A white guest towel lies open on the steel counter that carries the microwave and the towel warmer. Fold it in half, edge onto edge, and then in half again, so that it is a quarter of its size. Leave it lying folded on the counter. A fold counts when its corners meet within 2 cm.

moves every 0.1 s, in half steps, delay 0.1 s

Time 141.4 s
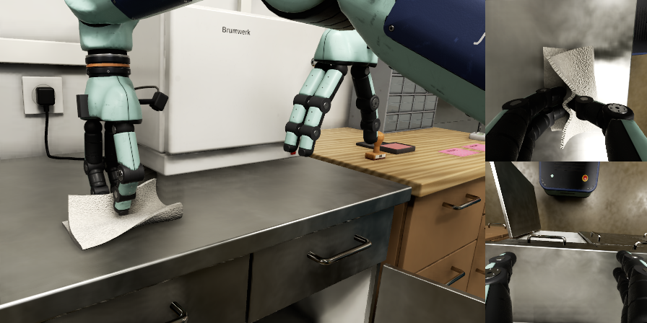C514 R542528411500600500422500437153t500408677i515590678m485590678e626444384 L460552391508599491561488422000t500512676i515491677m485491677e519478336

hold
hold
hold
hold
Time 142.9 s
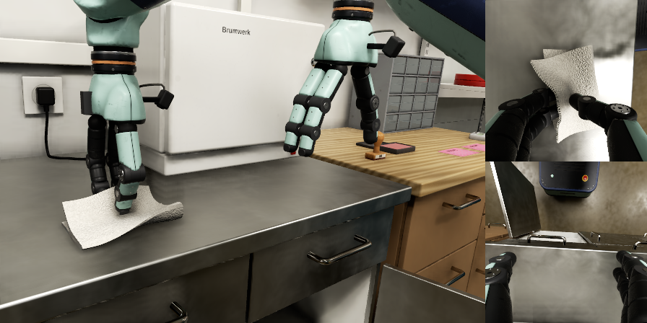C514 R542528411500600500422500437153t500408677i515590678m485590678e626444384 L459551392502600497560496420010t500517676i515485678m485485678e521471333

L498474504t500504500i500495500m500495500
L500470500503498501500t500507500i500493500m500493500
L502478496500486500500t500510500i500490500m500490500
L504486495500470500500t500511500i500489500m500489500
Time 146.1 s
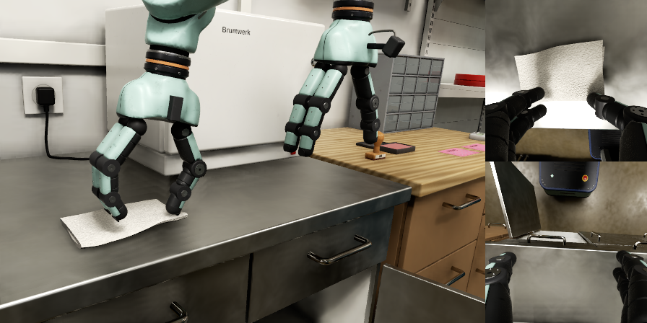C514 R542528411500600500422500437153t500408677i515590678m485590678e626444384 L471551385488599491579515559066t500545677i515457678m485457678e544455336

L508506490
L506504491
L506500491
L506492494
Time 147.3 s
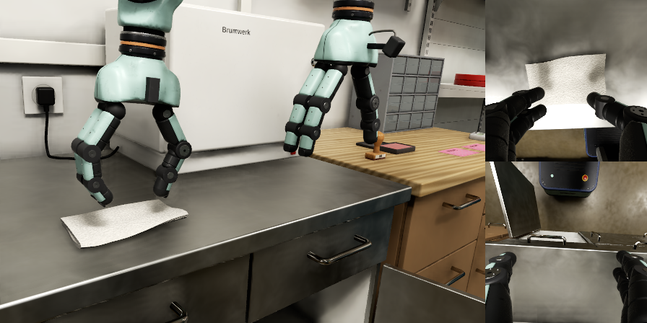C514 R542528411500600500422500437153t500408677i515590678m485590678e626444384 L465545387495600497580506559066t500545677i515457678m485457678e536459334

hold
hold
hold
hold
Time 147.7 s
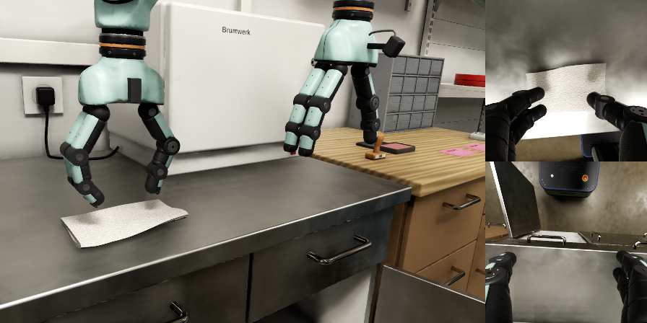C514 R542528411500600500422500437153t500408677i515590678m485590678e626444384 L462546389499600500580501559066t500545677i515457678m485457678e531463334

L499506498
L497516499502498499500
L496526498501496497500
L496530498499494498500
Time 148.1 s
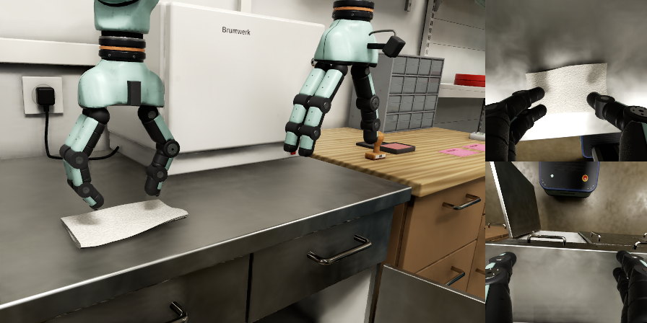C514 R542528411500600500422500437153t500408677i515590678m485590678e626444384 L462547389500600500580500560066t500545677i515457678m485457678e531463334

L496526498500496500500
L497510499
hold
L501500502
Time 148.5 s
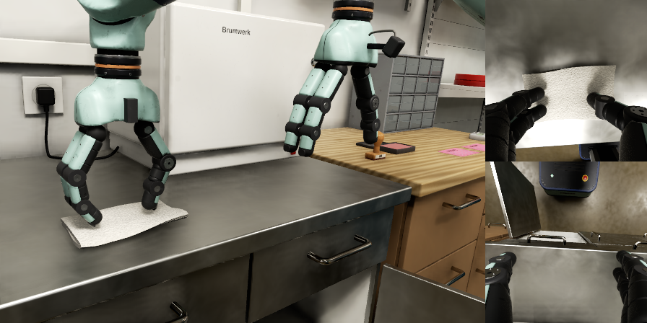C514 R542528411500600500422500437153t500408677i515590678m485590678e626444384 L461552389500600500579500562066t500545677i515457678m485457678e530465335

L501504502500506500500
L502504499500514500500
L501504497500524500500
L501504497500530500500
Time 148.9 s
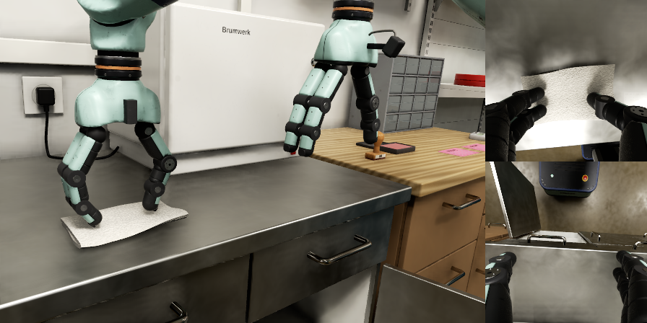C514 R542528411500600500422500437153t500408677i515590678m485590678e626444384 L461553389500600500581499558066t500545677i515457678m485457678e529465335

L502504496500534500500
L504504495500536500500
L506504494500536500500
L506506494500534500500
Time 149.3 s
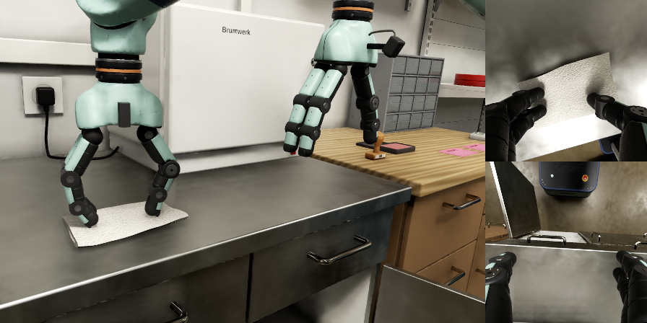C514 R542528411500600500422500437153t500408677i515590678m485590678e626444384 L462554388500600500593500537066t500545677i515457678m485457678e529464333

L507504493500534500500
L508502490500534500500
L510504489500536500500
L510502489500536500500
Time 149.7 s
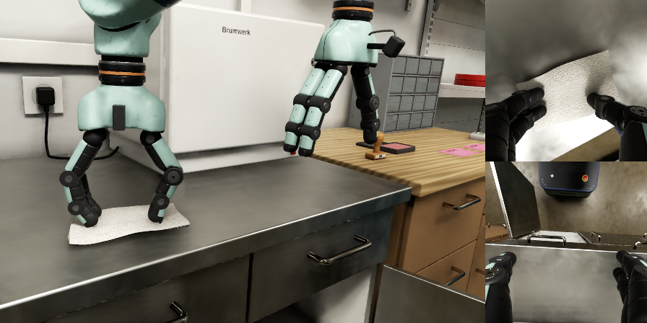C514 R542528411500600500422500437153t500408677i515590678m485590678e626444384 L463554386500600500599500512066t500545677i515456678m485457678e528462330

L512502488500534500500
L513504487499534498500t500501500
L512502486499534498500
L512504486500536500500
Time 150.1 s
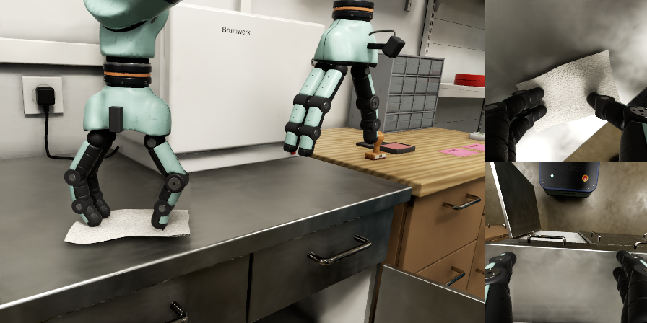C514 R542528411500600500422500437153t500408677i515590678m485590678e626444384 L465554384500600500599500486066t500545677i515456678m485456678e528459327

L512502486502536499500
L514504484499534498500i500501500
L514504484499534498500
L514502484499534498500
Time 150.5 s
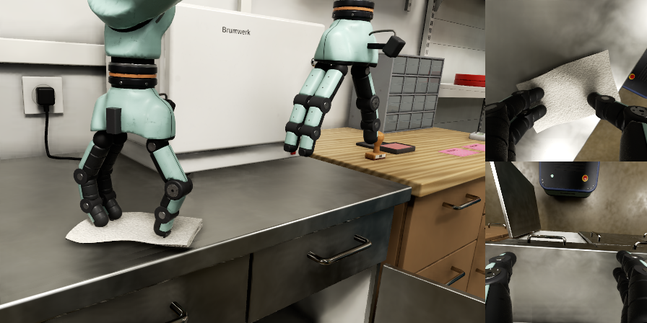C514 R542528411500600500422500437153t500408677i515590678m485590678e626444384 L468554381500600501592500461067t500545677i515456678m485456678e528455322

L512504486500534500500
L511504487500536500500m500500501
L512504488499536498500
L510504489499534498500
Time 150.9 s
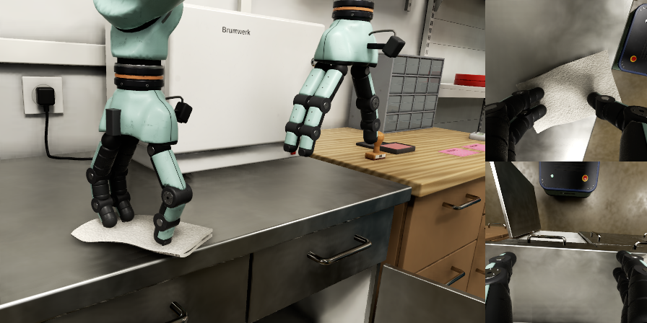C514 R542528411500600500422500437153t500408677i515590678m485590678e626444384 L471554378500600501579501439066t500545677i515456678m485456678e528453318

L506504491499532498500i500502499
L505504492499526498500
L504504495499518498500
hold
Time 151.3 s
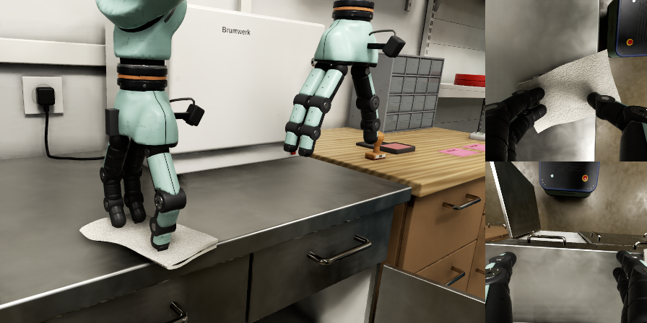C514 R542528411500600500422500437153t500408677i515590678m485590678e626444384 L472554377500600501563501422066t500545677i515457677m485457679e528452315

hold
Li500500501m500500499
hold
L500504500498500501500
L502504499500500507500i500499500
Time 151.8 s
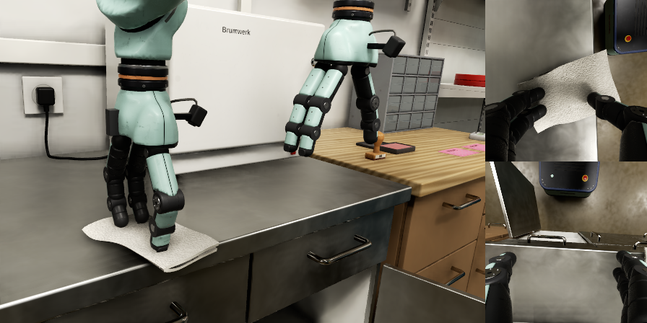C514 R542528411500600500422500437153t500408677i515590678m485590678e626444384 L472554376500600501560500420066t500545677i515457678m485457678e527451315

L502504499500502512500
L502502499500510507500
L499504498499520503500m500499501
L497504499498524501500
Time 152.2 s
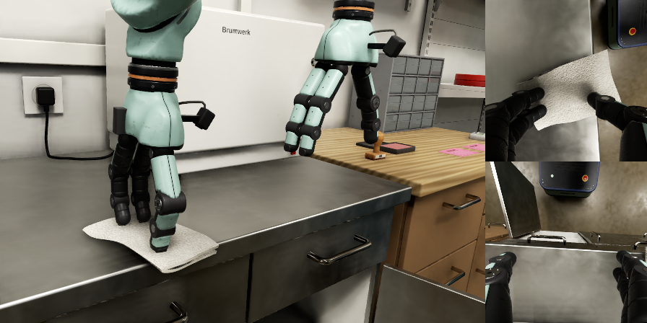C514 R542528411500600500422500437153t500408677i515590678m485590678e626444384 L473554376495600501555504417066t500545677i515457678m485457678e530450314

L497504499500526500500i500500501
L500504500500524500500
L499504498500520500500
hold
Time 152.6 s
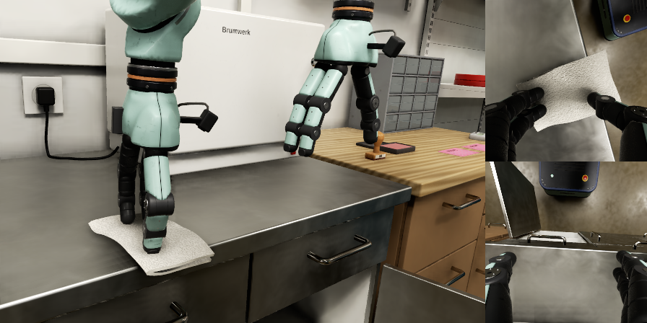C514 R542528411500600500422500437153t500408677i515590678m485590678e626444384 L473554376495600502538503408067t500545677i515456679m485456678e528450313

L497504499500504500500
Li500501500
Lm500500499
hold
L502496496507496503500
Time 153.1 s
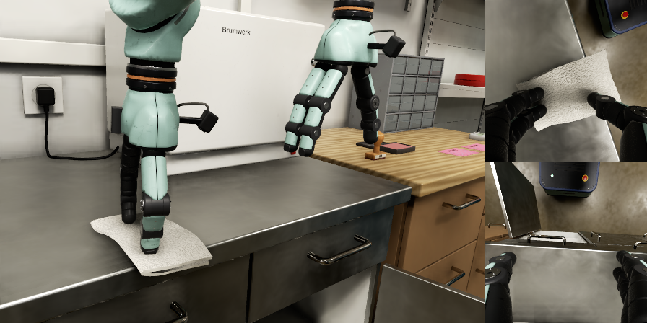C514 R542528411500600500422500437153t500408677i515590678m485590678e626444384 L473554376495600502536503407067t500545677i515456679m485457678e528450313

L507482493518492510500i500501499
L518474480527488514500
L534474463530486515500t500496499i500503499m500503500
L543486451528488516500t500499500i500500501m500500501
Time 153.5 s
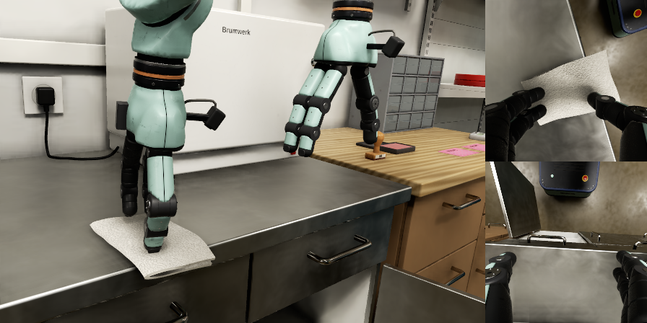C514 R542528411500600500422500437153t500408677i515590678m485590678e626444384 L474552375489599512540515410066t500545677i515457678m485456677e532444304

L545504447528488516500t500497500i500503500m500503500
L542518453528488516500t500500501i500500501m500500501
L532526464527488514500t500496500i500503500m500503500
L523528477524490513500t500498500m500502500
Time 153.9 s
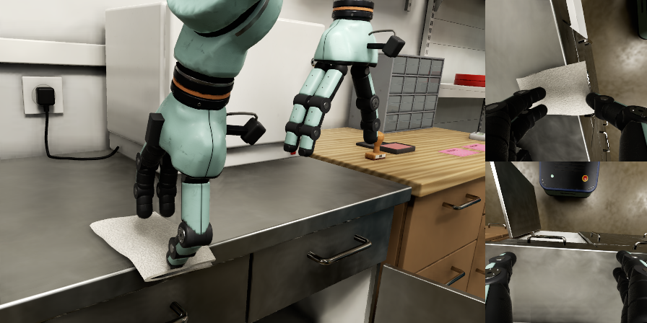C514 R542528411500600500422500437153t500408677i515590678m485590678e626444384 L483552364474591533545541421062t500543677i515459678m485458678e542434283

L514528489522492510500i500501500m500501500
L508522498520492509500t500495499i500504499m500504499
L502518499517492508500t500499500i500502500m500502500
L497512502520492509500t500498500i500502500
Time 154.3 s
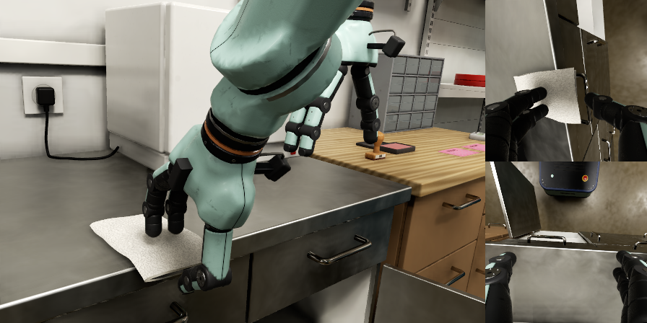C514 R542528411500600500422500437153t500408677i515590678m485590678e626444384 L486557362466583544546556431055t500539676i515462678m485461678e548432288

L490508506523490511500t500501500i500499500e529502562
L483504510524490513500t500499500i500501500m500501500e516508561
L480500517516492511500e504510545
L481496519t500495499i500504499m500503499e497508525
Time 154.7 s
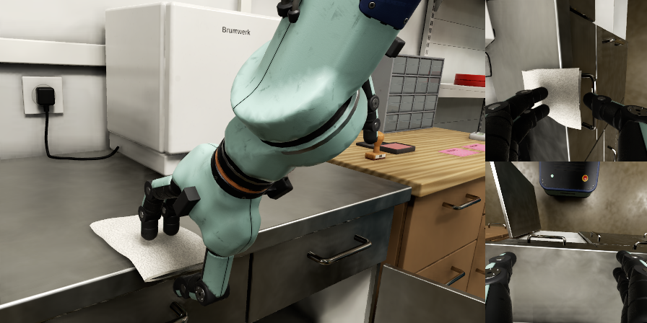C514 R542528411500600500422500437153t500408677i515590678m485590678e626444384 L484559363458573553546568443055t500539676i515462678m485462678e551433297

L489494513t500498500i500503500m500503500e497502507
L497490507t500496500i500505500m500504500e501498495
L498486501t500497501m500504501
L498484501t500496500i500504500m500504500
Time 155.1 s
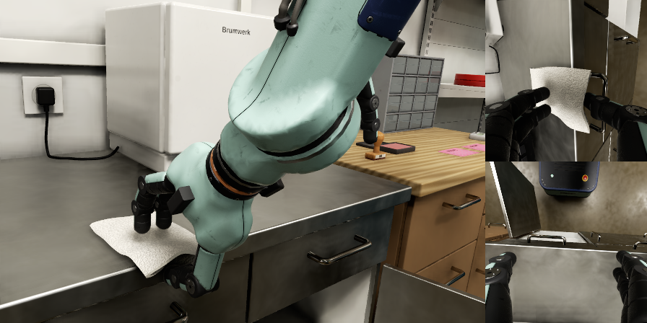C514 R542528411500600500422500437153t500408677i515590678m485590678e626444384 L481557366455571554545571445048t500535676i515466678m485465678e551433300

L500484500t500496500i500504500m500505500
L500486500t500495500i500504500m500505500
L500486500i500504500m500505500
L498488501t500496500i500504500m500505500
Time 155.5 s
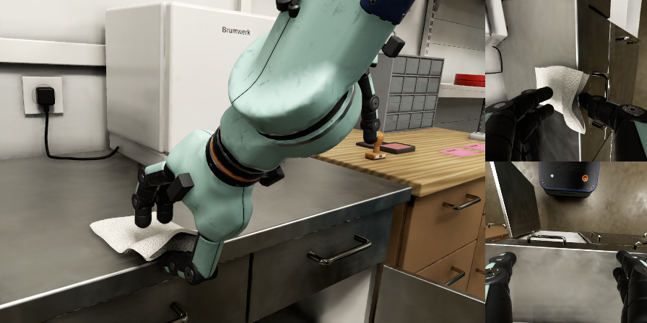C514 R542528411500600500422500437153t500408677i515590678m485590678e626444384 L481554366455571555545571445038t500530676i515471678m485470678e552432296

L498490501t500495500i500504500m500505500
L501492502i500504500m500505500
Lt500498500i500501500m500501500
Lt500495499i500504499m500504499
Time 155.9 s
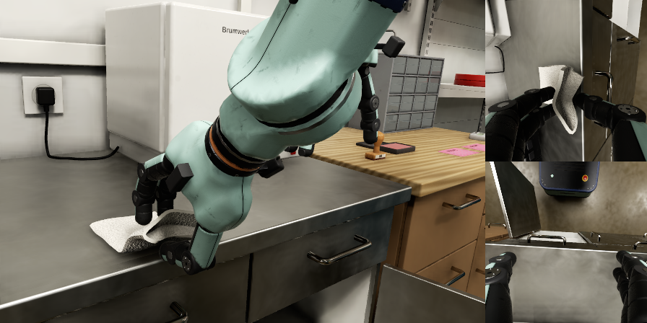C514 R542528411500600500422500437153t500408677i515590678m485590678e626444384 L481552367455571555545571445027t500525676i515475678m485476678e552431294

Lt500499500i500502500m500501500
Lt500498500m500502500
Lt500495498i500504499m500504499
L500498500t500491497i500507498m500507498
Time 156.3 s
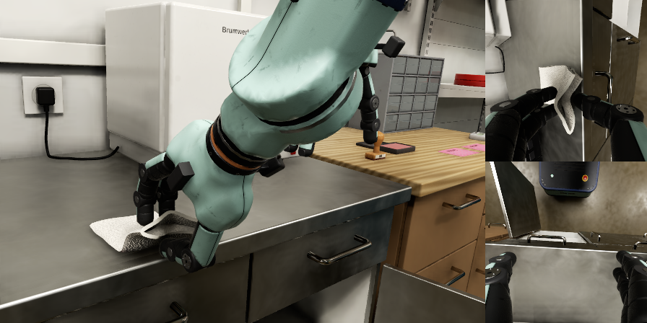C514 R542528411500600500422500437153t500408677i515590678m485590678e626444384 L481552367455571554545571445023t500523676i515477678m485478678e553431294

Lm500507498
Lt500493498
Li500506499m500504499
hold
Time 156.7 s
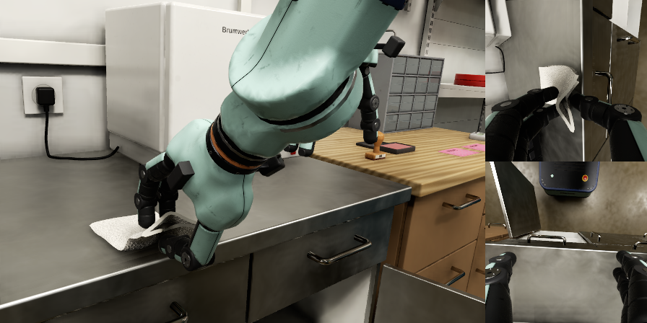C514 R542528411500600500422500437153t500408677i515590678m485590678e626444384 L481552367455571554545571445015t500519675i515479677m485483676e553431294

Lt500494498m500504499
Li500507498
hold
Lt500494498
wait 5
L501502497
hold
L501502497
L502502499
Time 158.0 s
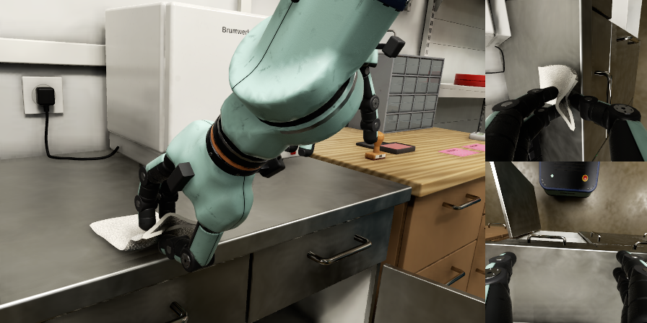C514 R542528411500600500422500437153t500408677i515590678m485590678e626444384 L481552366455571555545571445014t500518675i515479678m485484676e553431294

L502502499
L502502499
hold
hold
hold
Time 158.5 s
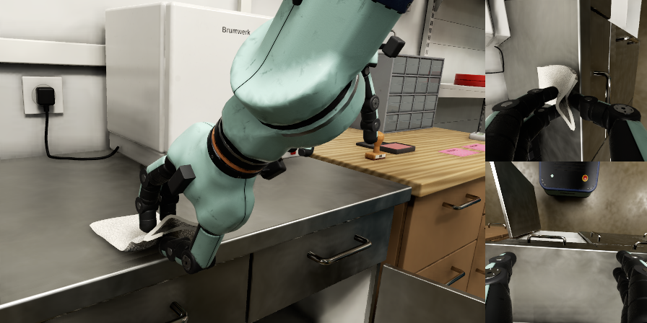C514 R542528411500600500422500437153t500408677i515590678m485590678e626444384 L481552366455571554545571445014t500518675i515479678m485484676e553431294

L499498503494502494500
L498496504486502488500
L495492503482500485500
L495492503482500485500
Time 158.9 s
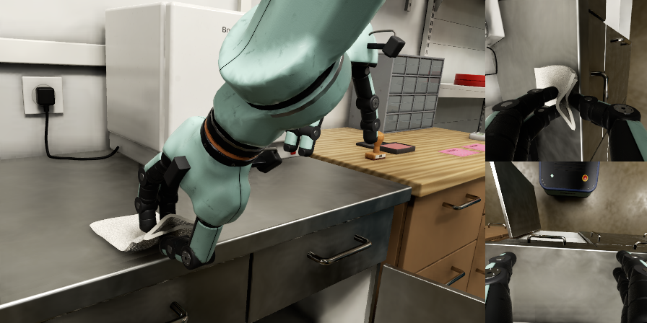C514 R542528411500600500422500437153t500408677i515590678m485590678e626444384 L481552366460577550548564441014t500518675i515479678m485484676e550432291

L495492503484500486500
L494492501486500488500
L498492504486500488500t500494498
L495488508482500485500
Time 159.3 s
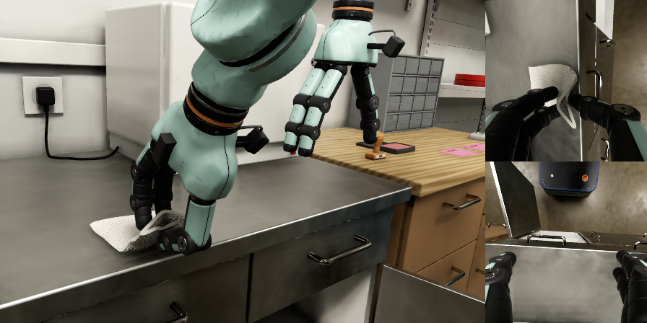C514 R542528411500600500422500437153t500408677i515590678m485590678e626444384 L480551367467585540554552434013t500517675i515479678m485484676e544433285

L491486512476500480500
L489486516472500477500
L488486519471502476500
L485486521471502476500t500496500i500505499m500503500
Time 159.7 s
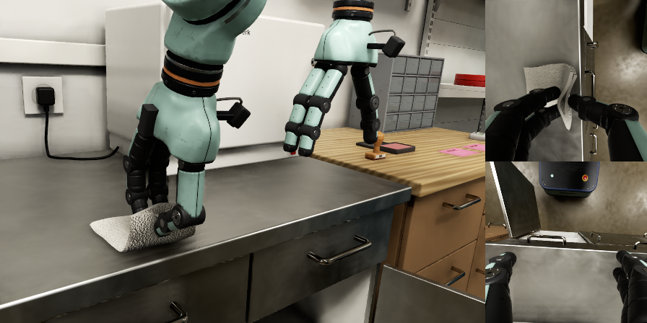C514 R542528411500600500422500437153t500408677i515590678m485590678e626444384 L479548369480595525560532426006t500513673i515484676m485486676e539436289

L481488523471500476500t500497500
L480494524469498477500i500503500m500503500
L481496526469500477500t500496498i500504499m500504499
L481500526472500477500t500495498i500505499
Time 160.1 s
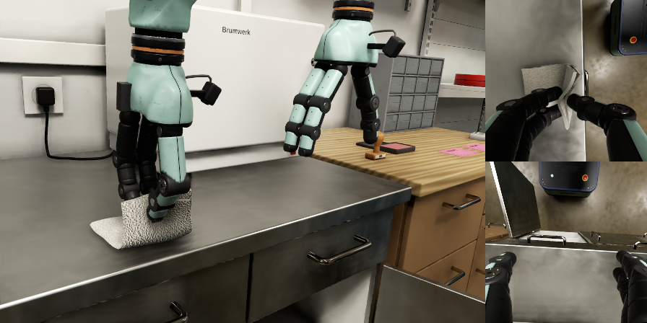C514 R542528411500600500422500437153t500408677i515590678m485590678e626444384 L475546373497600504563505422004t500513674i515485677m485487676e532444305

L481504523474500481500
L482506520475500482500
L484506519478500483500
L483508518482500485500m500504499
